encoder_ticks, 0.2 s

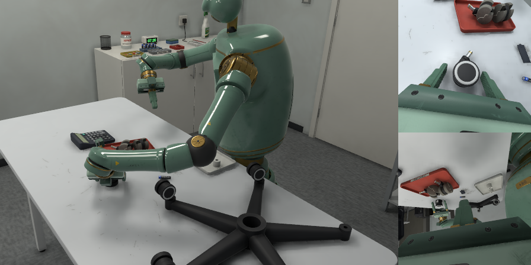R joints 72 42 -68 114 127 -77 -28, 411 -36 147, -26 70 -67, -94 -35 0, 0. L joints 42 56 -34 75 135 -92 120, 516 340 20, 8 -71 -70, -99 -10 0, 78. Torso joints 230. Base. Camera 217 1426 698, 0 -91 -42, -100 -2 3
2872,2527,1274,3340,3488,1172,1727,0,2531,2681,1657,2904,3578,1006,3415,78,230,0,0,2048

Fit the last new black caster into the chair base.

2872,2527,1274,3341,3488,1172,1727,0,2530,2682,1657,2906,3579,1006,3416,38,230,0,0,2048
